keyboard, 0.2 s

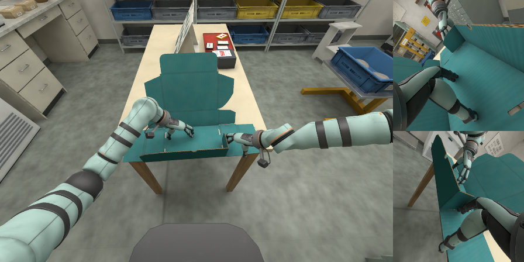R 157 530 302, -7 100 5, -76 -8 65, 79, tips 13 -7 104, 17 82 106, 4 86 105. L -71 541 368, 2 100 1, -99 2 -14, 81, tips 14 8 103, 18 -89 104, 4 -90 105. Base. Head 0 45. Camera 1334, 0 80 59, 100 0 0

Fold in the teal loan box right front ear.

R> a28 f1 s2 x26 thumb 1 19 2 index 0 -11 3 middle 0 -5 0 L> middle -1 -1 0
